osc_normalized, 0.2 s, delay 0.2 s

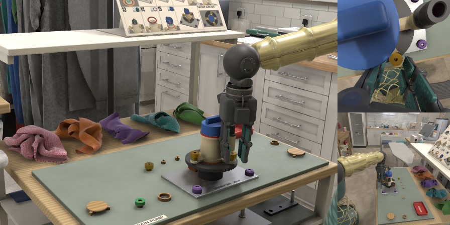R 541 -230 106, 0 -1 -100, -65 -76 1, 32. Camera -42 660 533, 64 -71 -30, -73 -68 3

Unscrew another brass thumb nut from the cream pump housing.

[-0.008, -0.008, -0.001, 0.005, -0.003, 0.225, 0.72]
